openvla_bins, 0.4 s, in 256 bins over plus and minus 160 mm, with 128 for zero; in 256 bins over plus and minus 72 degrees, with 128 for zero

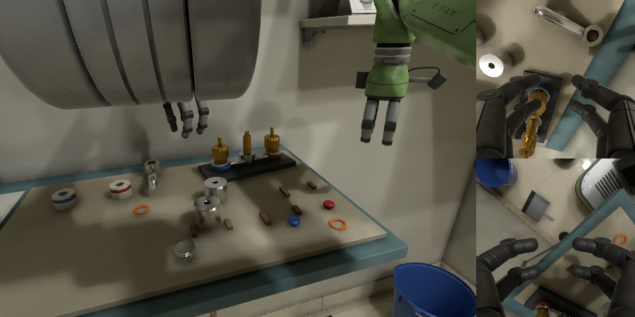R 281 -36 578, 4 91 40, -47 37 -80, 37, tips 19 -26 131, 18 26 131, -18 26 130, -18 -26 130. L -118 -71 655, 3 91 40, -60 -31 74, 37, tips 19 26 146, 18 -26 146, -18 -26 146, -18 26 146. Base. Camera 336, -3 -91 -41

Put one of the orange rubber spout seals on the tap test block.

113 138 122 127 103 117 75 128 128 128 128 128 128 128 128 128 128 128 128 73 127 123 126 71 103 75 128 128 128 128 128 128 128 128 129 128 128 128 128 128 128
